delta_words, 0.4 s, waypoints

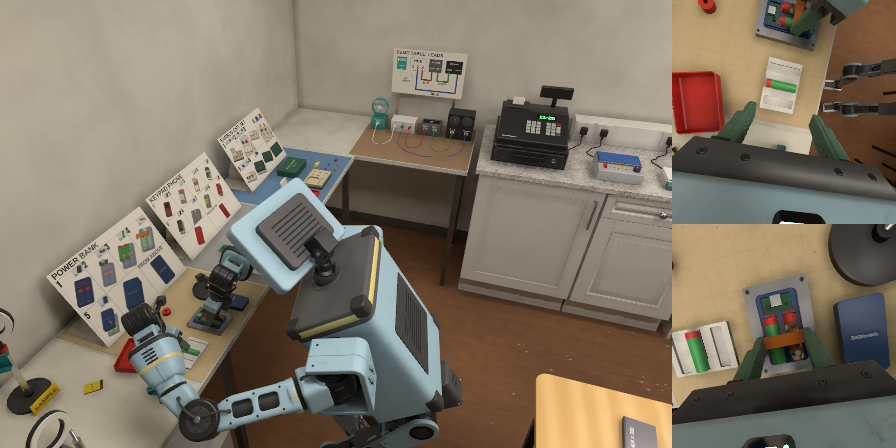R -431 1196 1144, -33 94 11, 31 -1 95, 51. L -495 1114 955, 14 91 40, 94 0 -33, 75. Camera 2084, -1 58 81, 100 1 0

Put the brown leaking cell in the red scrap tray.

R right 2 up 39 away 7 close 7 L away 1 close 5
